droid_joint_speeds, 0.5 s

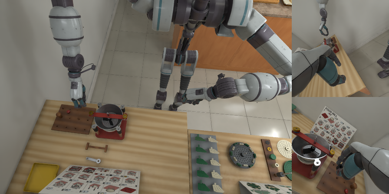R joints 1 124 -41 117 126 10 -12, 466 -605 196, 7 0 -100, 100 3 7, 15, tips 21 40 153, 34 74 155, 9 76 154. L joints 75 52 -75 132 85 -59 -15, 414 23 225, -2 -2 -100, 2 100 -2, 23, tips 21 -28 153, 22 -88 154, 9 -54 93. Torso joints 549. Base. Camera 916 -216 1113, -50 -2 -87, -9 100 3

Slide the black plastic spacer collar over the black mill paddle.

[-0.13, 0.25, 0.36, 0.20, 0.14, -0.05, -0.02, 1.00, 0.000, 0.000, 0.000, 0.000, 0.000, 0.000, 0.000, 0.000, 0.000, 0.00, 0.00, 0.00, 0.00, 0.00, 0.00, 0.00, 0.80, 0.000, 0.000, 0.000, 0.000, 0.000, 0.000, 0.000, 0.000, 0.000, 0.000, 0.000, 0.000, 0.000]
